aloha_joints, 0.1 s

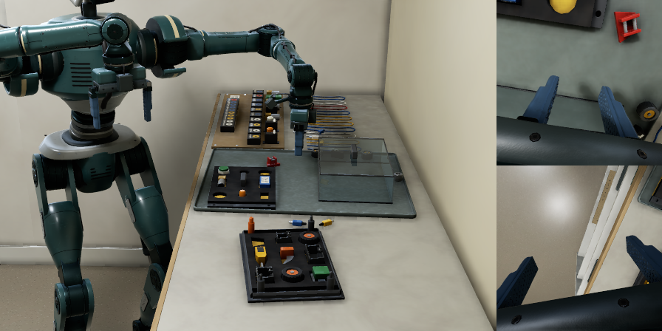R joints 111 22 -92 87 -71 97 -114, 466 -64 269, 0 0 -100, 0 100 0, 110. L joints 80 86 -87 103 88 -83 72, 382 470 81, 0 -1 -100, -82 57 -1, 50. Torso joints 355. Base. Camera 1975 -538 772, -82 44 -37, 47 88 0
[1.401, 1.507, -1.523, 1.795, 1.537, -1.448, 1.250, 0.46, 1.933, 0.386, -1.603, 1.519, -1.240, 1.691, -1.994, 1.00, 0.355, 0.000, 0.000, 0.000]

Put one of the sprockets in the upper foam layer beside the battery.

[1.401, 1.504, -1.523, 1.794, 1.536, -1.450, 1.252, 0.46, 1.932, 0.387, -1.603, 1.516, -1.240, 1.691, -1.998, 1.00, 0.355, -0.032, 0.019, 0.002]
